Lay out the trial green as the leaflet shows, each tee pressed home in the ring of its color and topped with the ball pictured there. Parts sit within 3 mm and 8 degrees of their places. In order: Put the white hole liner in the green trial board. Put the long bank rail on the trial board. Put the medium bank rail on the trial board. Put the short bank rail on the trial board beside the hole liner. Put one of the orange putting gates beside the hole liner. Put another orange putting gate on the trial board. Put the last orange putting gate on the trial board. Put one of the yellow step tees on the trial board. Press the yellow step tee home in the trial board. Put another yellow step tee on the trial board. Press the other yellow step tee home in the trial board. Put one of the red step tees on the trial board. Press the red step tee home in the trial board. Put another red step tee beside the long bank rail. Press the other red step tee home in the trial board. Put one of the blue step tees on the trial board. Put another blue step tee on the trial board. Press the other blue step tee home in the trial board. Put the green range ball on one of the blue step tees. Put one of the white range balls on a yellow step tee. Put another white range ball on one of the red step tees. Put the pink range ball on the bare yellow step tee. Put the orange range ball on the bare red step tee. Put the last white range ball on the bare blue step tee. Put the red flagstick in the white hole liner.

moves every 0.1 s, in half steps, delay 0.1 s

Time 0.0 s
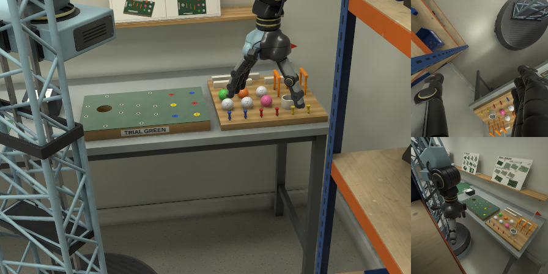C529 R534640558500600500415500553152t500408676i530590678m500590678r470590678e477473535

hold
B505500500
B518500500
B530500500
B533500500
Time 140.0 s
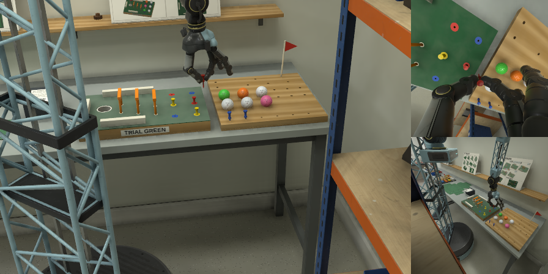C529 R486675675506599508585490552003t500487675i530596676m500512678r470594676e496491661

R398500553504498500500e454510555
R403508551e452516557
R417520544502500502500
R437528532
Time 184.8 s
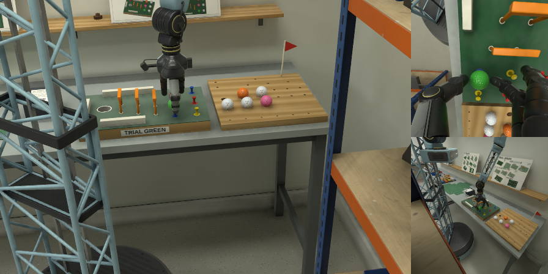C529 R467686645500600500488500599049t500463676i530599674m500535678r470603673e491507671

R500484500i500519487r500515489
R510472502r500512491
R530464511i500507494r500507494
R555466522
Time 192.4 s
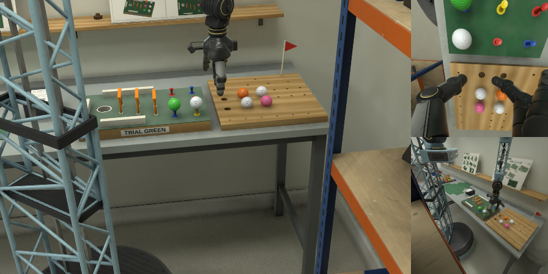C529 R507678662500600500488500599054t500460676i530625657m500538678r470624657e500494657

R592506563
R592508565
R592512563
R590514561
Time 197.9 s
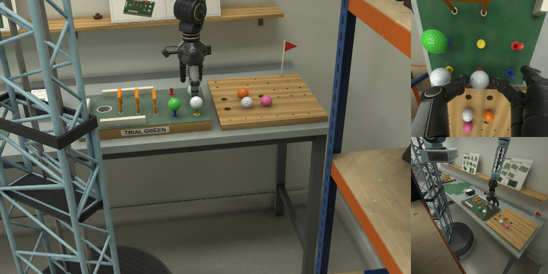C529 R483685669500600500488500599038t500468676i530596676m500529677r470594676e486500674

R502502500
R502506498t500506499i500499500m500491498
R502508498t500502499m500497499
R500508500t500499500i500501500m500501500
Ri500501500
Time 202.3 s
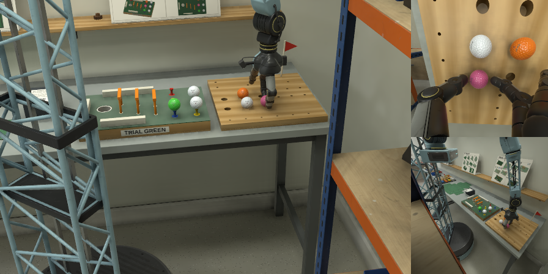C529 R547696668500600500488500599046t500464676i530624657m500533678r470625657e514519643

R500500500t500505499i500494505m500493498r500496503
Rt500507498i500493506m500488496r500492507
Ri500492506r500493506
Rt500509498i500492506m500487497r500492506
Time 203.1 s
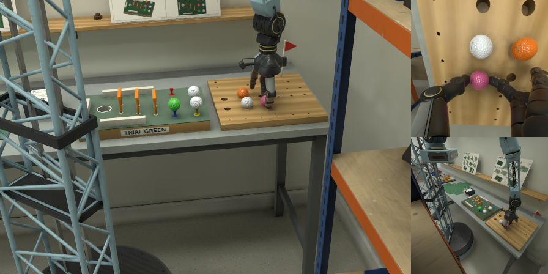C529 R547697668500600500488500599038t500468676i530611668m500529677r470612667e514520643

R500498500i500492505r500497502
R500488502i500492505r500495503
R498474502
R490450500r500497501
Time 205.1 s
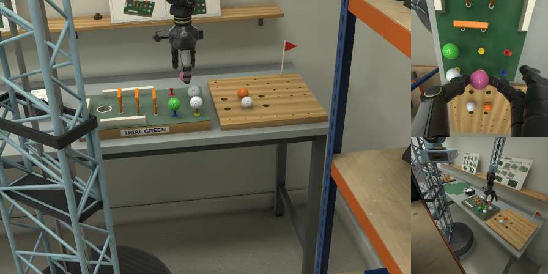C529 R474671667501600500488500599038t500468676i530594676m500529677r470595676e479486675

R462566499e495572530
R486556498
R498536500
R500516500
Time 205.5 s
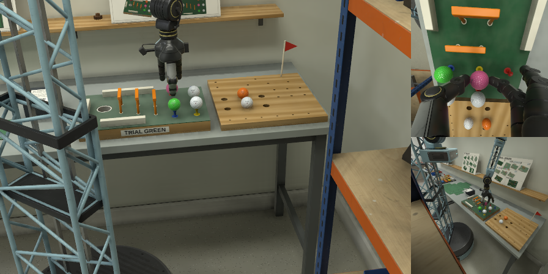C529 R464683667500600500488500599038t500468676i530594676m500529677r470595676e476500683

hold
hold
hold
R500500500
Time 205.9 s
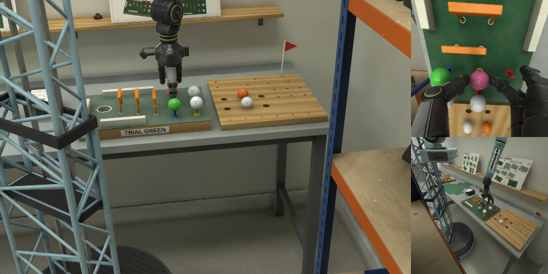C529 R464684667500600500488500599038t500468676i530594676m500529677r470595676e477501683

hold
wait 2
R502502500
R502506500t500507498m500491498
R502508500t500502499m500497499
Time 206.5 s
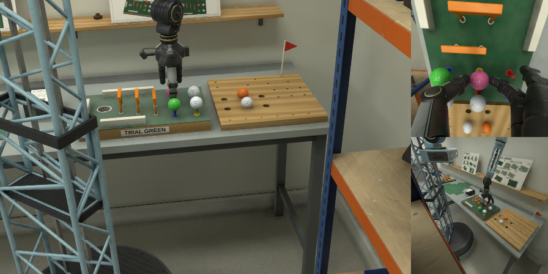C529 R464685667500600500488500599038t500468676i530594676m500529678r470595676e477502683

R500508500t500499500m500501500
hold
Rt500499500
Rt500499500m500501500
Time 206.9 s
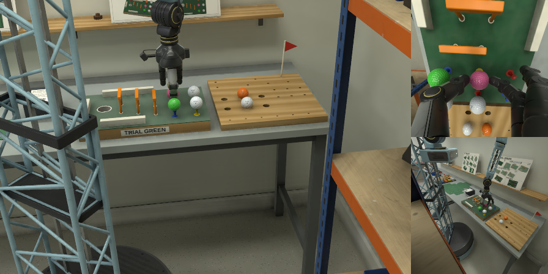C529 R464686667500600500488500599041t500467676i530594676m500531678r470595676e477503683

Rt500497500m500503500
Rt500493500i500510495m500507500r500510495
Rt500494500i500517491m500506500r500517491
R500498498t500496500i500517490r500517490
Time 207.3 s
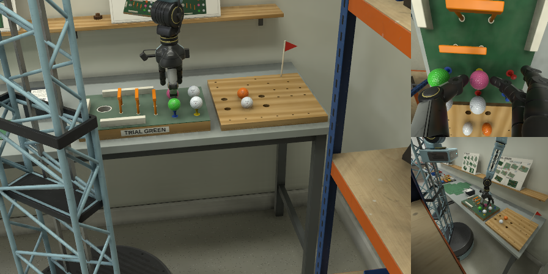C529 R464686667500600500488500599051t500462676i530603672m500536678r470603672e477503683

R500490498i500516489r500516489
R504478500i500514489r500514490
R516462506i500511492r500511492
R536452511i500507495r500506495
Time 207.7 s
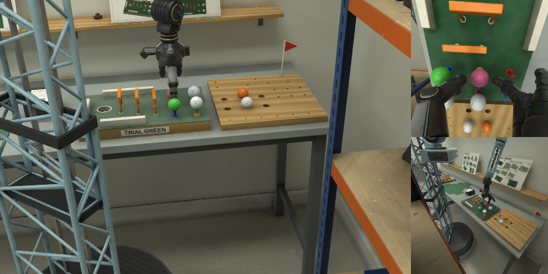C529 R466682667500600500488500599054t500460676i530622659m500537678r470622659e477498682

R566460518r500502498
R589476524r500502498
R603490531
R605498531i500500499
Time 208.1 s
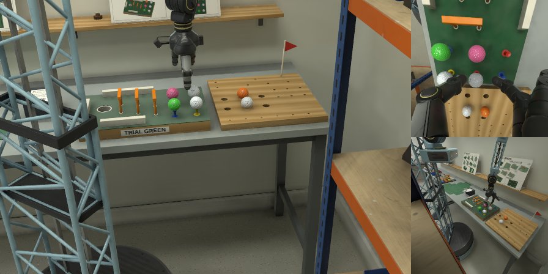C529 R479676671500600500488500599054t500460676i530624658m500538678r470622659e481491676

R603504531
R601508529i500502498
R601512529i500503497
R601514531i500503497
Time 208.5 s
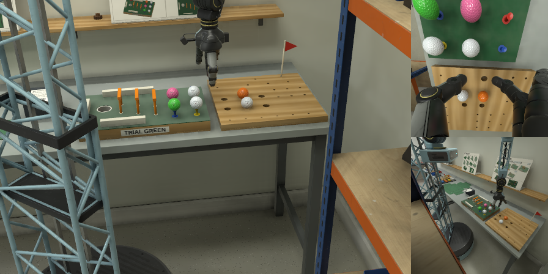C529 R501677678500600499488501599054t500460676i530621660m500538678r470623659e490492668

R599518531i500505496
R595524529i500503497
R579530522
R562532518i500504496
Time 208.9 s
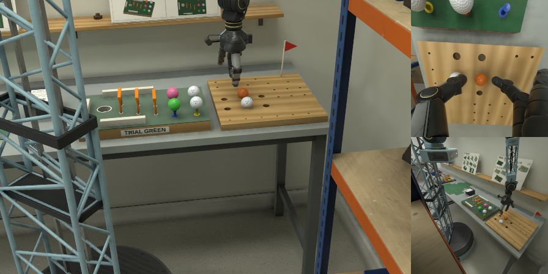C529 R521681684500600499488501599054t500460676i530621660m500538678r470623659e498500662

R534530511
R514524504i500505496
R502512502i500505496
R498504500
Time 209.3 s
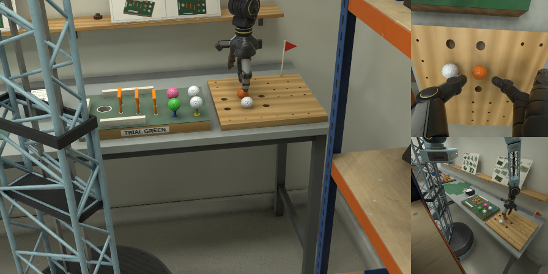C529 R528687686500600500488500599054t500460676i530624658m500538678r470623659e502508660

Ri500501499
Ri500501499
hold
Ri500502498
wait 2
R500508500
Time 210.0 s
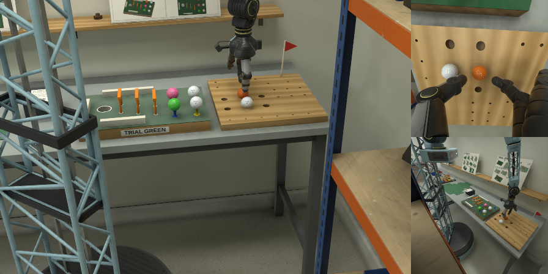C529 R527687686500600500488500599054t500460676i530623659m500538678r470623659e501508660

R500520500
R500534500i500503497
R502540502t500501500i500502498m500499500r500502498
R500536500t500505500m500495500
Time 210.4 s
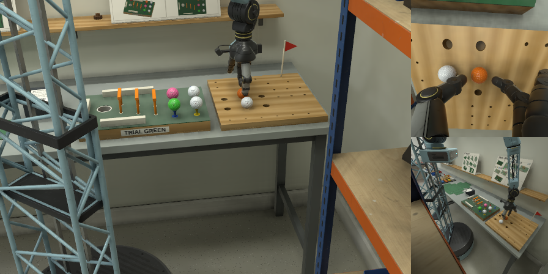C529 R528692686500600500488500599054t500460676i530623659m500538678r470623659e502512660

R500524500t500508500m500492500
Rt500510500m500490500
Rt500503499i500502498m500496499r500502498
R500500500t500505499i500499501m500492498r500499501
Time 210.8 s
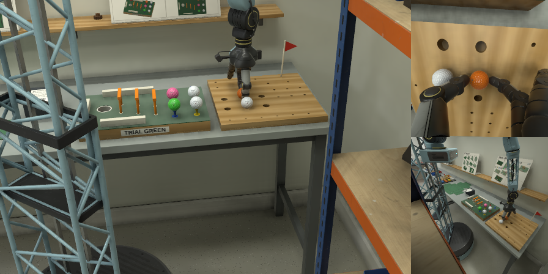C529 R528697686500600500488500599040t500467676i530622660m500530678r470622659e502517661

Rt500508498i500495504m500487496r500495504
Ri500492506m500488497r500492507
R500498500t500509498i500491506m500488497r500491507
Ri500492506r500492506
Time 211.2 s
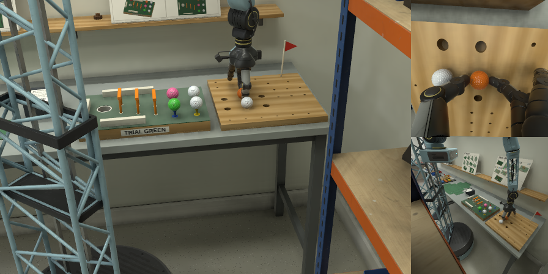C529 R528697686500600500488500599038t500468676i530613666m500529677r470614666e502517661

Ri500492505r500492505
Ri500492505m500487497r500496503
Ri500495503r500496502
R500498500i500494503r500496502
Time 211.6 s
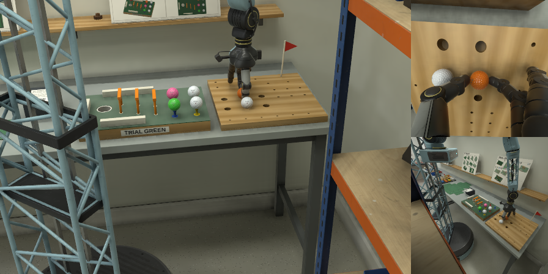C529 R528697686500600500488500599038t500468676i530605672m500529678r470608670e502517661

R500490500r500498501
R498476500i500496502r500496502
R486456500i500495502r500495502
R470442499
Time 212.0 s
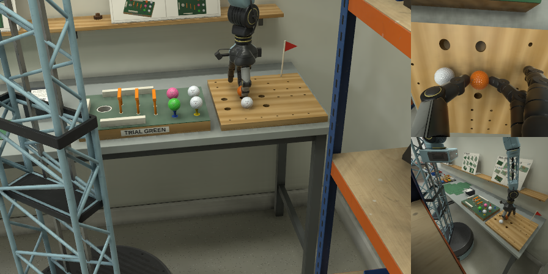C529 R527692686500600500488500599038t500468676i530599674m500529678r470602673e501512661

R442440502i500496502r500495502
R416448504i500497501r500495502
R398462505
R394472505
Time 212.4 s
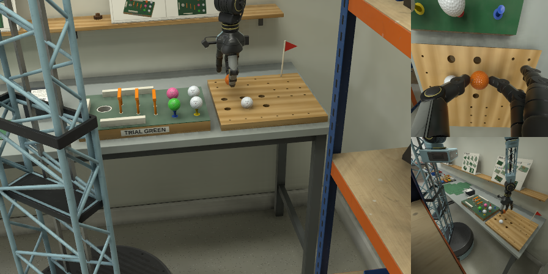C529 R514682686501600500488500599038t500468676i530595676m500529678r470597675e496502665

R390482505
R390486505
R388492505
R390496505
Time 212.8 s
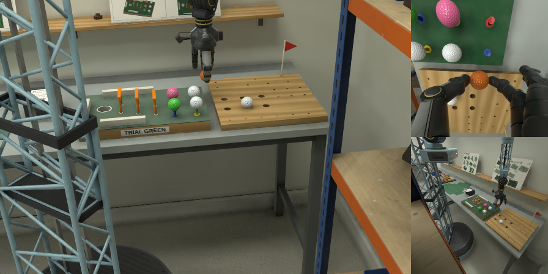C529 R488678687501600500488500599038t500468676i530594676m500529678r470595676e480494677

R392500505
R396504505
R410514505
R432526504
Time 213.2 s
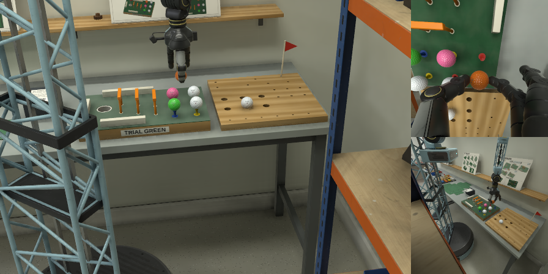C529 R469679688501600500488500599038t500468676i530594676m500529678r470595676e469493685

R462530503
R486526500
R500514500
hold
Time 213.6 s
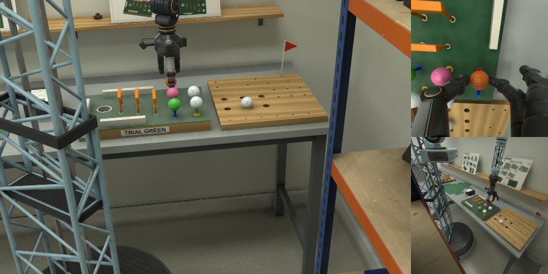C529 R462684689500600500488500599038t500468676i530594676m500529678r470595676e463499691

hold
R498500498
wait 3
R500502500
R502506500t500506499m500490498
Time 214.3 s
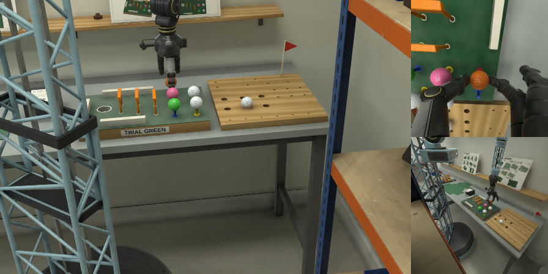C529 R462685689500600500488500599038t500468676i530594676m500529678r470595676e463500691

R502508500t500502499m500497499
R500508500t500499500m500501500
hold
R500502500t500499500
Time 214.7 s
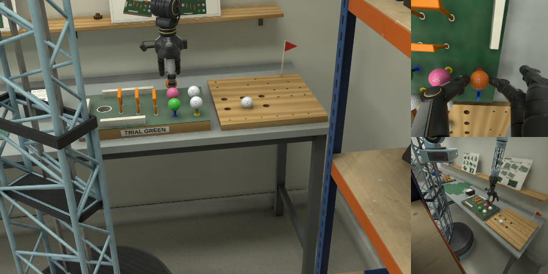C529 R462686689500600500488500599040t500467676i530594676m500530678r470595676e463501691

Rt500499500m500501500
Rt500497500m500503500
Rt500493500i500510495m500507500r500510495
Rt500494500i500517491r500516491
